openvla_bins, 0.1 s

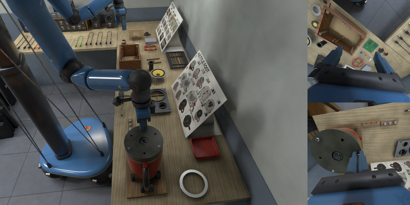R -43 90 771, 0 71 70, -17 -69 70, 8. L -229 -540 1353, 0 71 70, -52 -60 61, 94. Base. Camera 841, 0 -71 -70

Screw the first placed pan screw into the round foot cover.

128 128 128 128 160 160 0 128 128 128 128 128 128 255 128 128 128
